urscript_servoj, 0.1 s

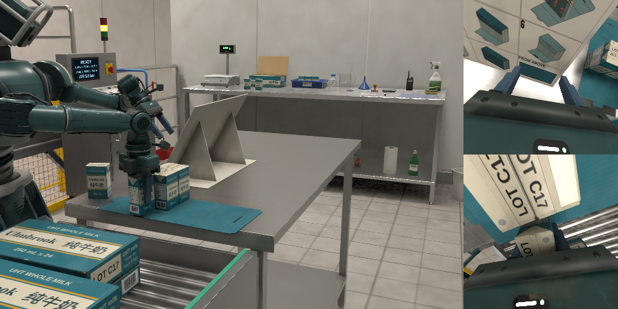R joints 88 40 -97 86 -91 82 -17, 520 -211 51, 0 0 -100, 89 -45 0, 40. L joints 60 48 -53 127 47 -90 -126, 488 169 158, 63 -11 -77, -17 -99 0, 78. Torso joints 434. Base. Camera 945 -1456 471, -13 96 -23, 99 14 0
servoj([1.5419, 0.6962, -1.6860, 1.5059, -1.5872, 1.4358, -0.2915]) # right
rq_move(162) # right
servoj([1.0399, 0.8362, -0.9307, 2.2139, 0.8202, -1.5727, -2.1992]) # left
rq_move(74) # left
set_torso([0.434])
set_base([0.000, 0.000, 0.0000])

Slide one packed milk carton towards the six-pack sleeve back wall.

servoj([1.5415, 0.6840, -1.6823, 1.4699, -1.5832, 1.4387, -0.3679]) # right
rq_move(173) # right
servoj([1.0390, 0.8370, -0.9300, 2.2152, 0.8206, -1.5720, -2.1983]) # left
set_base([0.000, 0.000, 0.0001])
